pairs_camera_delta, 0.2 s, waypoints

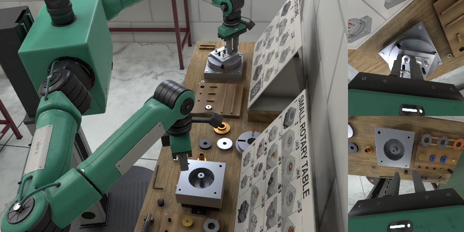R 25 116 918, 12 73 67, 7 67 -74, 30. L 243 -273 1466, 12 73 67, -84 43 -33, 19. Base. Camera 906, -12 -73 -67

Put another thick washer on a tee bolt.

R: position x=+0 y=+0 z=+0 grip=+1 | L: position x=+0 y=+1 z=+1 grip=+15 | base forward=+0 left=+0 turn_left=+0.0
